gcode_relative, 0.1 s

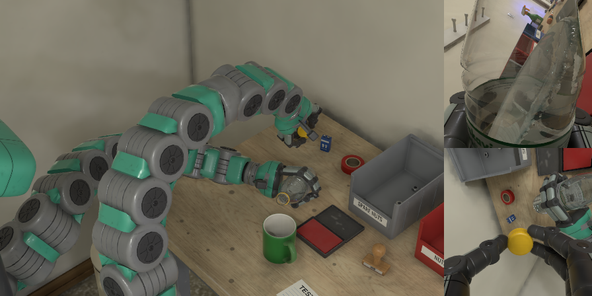R 653 -322 275, 57 -10 -81, -68 49 -54, 22, tips 0 -19 144, 12 19 146, -12 21 146. L 645 -359 102, 0 -100 0, -44 0 -90, 0, tips 0 9 142, 12 -6 143, -12 -6 143. Camera -618 -693 1362, 69 31 -65, 40 -92 -2

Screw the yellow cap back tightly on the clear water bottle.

T1 G91 G1 X-0.1 Y-0.2 Z0.0 A0.0 B0.0 C0.0 S6.7
T2 G91 G1 X-0.2 Y-1.4 Z-0.7 A0.0 B-0.9 C-0.1 S0.0
